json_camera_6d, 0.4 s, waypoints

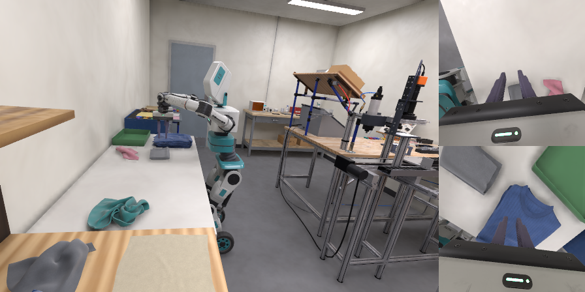R -475 -191 1984, -10 95 29, -64 -28 71, 24. L -380 -64 1479, -10 94 32, -97 -3 -22, 34. Base. Camera 1455, 9 -95 -29
{"right": {"position": [-0.475, -0.191, 1.984], "rotation": [-0.760, 0.118, -0.640, -0.643, -0.280, 0.713], "gripper": 0.024}, "left": {"position": [-0.380, -0.064, 1.479], "rotation": [0.202, 0.335, -0.920, -0.974, -0.028, -0.224], "gripper": 0.034}, "base": [0.000, 0.000, 0.000]}

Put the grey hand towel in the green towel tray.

{"right": {"position": [-0.475, -0.191, 1.984], "rotation": [-0.760, 0.118, -0.640, -0.643, -0.280, 0.712], "gripper": 0.024}, "left": {"position": [-0.356, -0.039, 1.382], "rotation": [0.634, 0.281, -0.720, -0.768, 0.121, -0.629], "gripper": 0.034}, "base": [0.000, 0.000, 0.001]}
